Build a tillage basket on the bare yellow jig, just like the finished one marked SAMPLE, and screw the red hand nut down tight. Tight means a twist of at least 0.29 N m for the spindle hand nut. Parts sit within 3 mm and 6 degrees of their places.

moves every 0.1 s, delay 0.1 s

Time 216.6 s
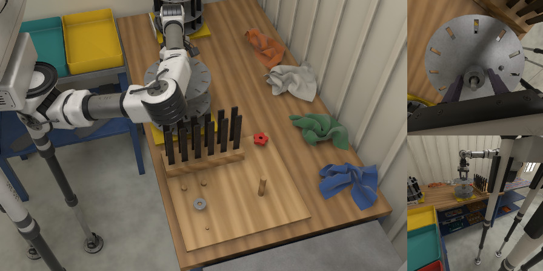C551 R475739519500600501453501412056e474680428

R498453491500483500500e494487493
R498457479500475500500e493494482
R497468466500471500500e492501471
R495484453499468500500e490511459
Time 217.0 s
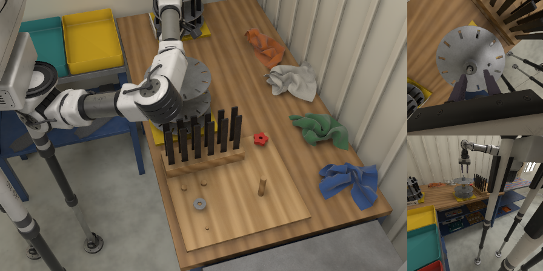C551 R474722513500600501478501403031e472675425

R495497446499466500500
R495509444500469500500e480517447
R495515444500476501500e472509446
R494518445499486501500e470513448
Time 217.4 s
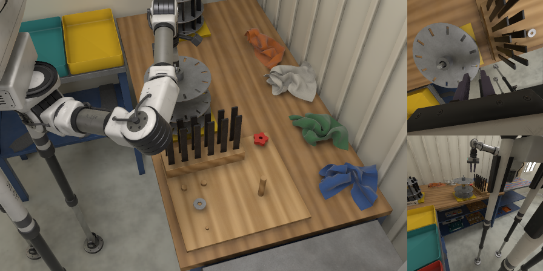C551 R472721492501600502521501402024e466680406

R494520446e467516450
R495523449500499500500e460508453
R495525453e459506458
R496525466
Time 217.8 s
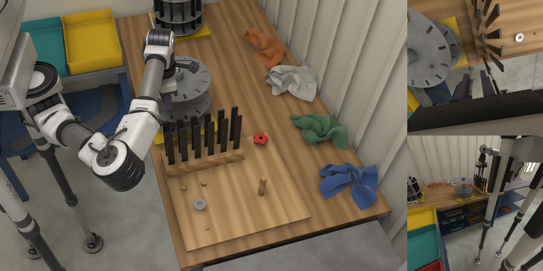C551 R470729473500600501529501404024e452685385

R498526481
R500525492
R500522498
R500513500
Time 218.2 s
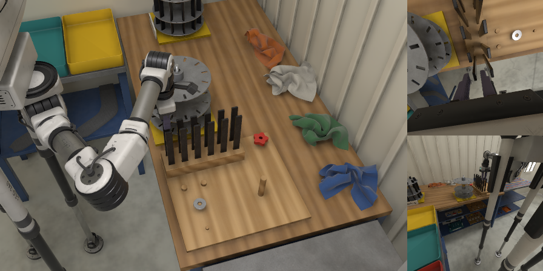C551 R469740463500600501529501404024e444690376

hold
hold
hold
R500500500500500500476
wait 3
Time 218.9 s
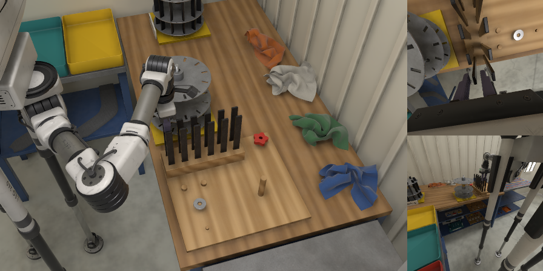C551 R469743463500600501529501404024e444692376

hold
hold
hold
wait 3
R500489500
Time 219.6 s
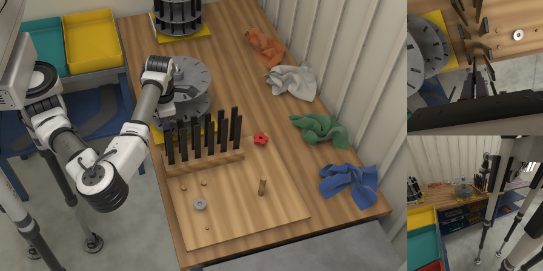C551 R469743463500600501529501404005e444692376

R500478500
R500469500
R500465500500499500500
R500460501500495500500
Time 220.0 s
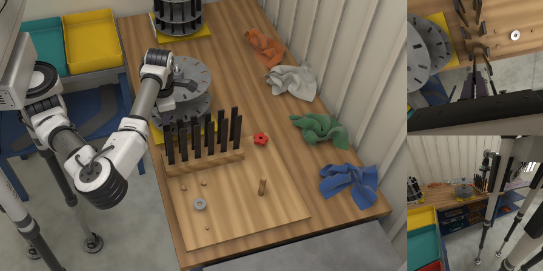C551 R469735463500600501529501404005e443688377

R499455503500491500500
R497451508500485500500e499468511
R496448513500481500500e502465516
R494449522500478499500
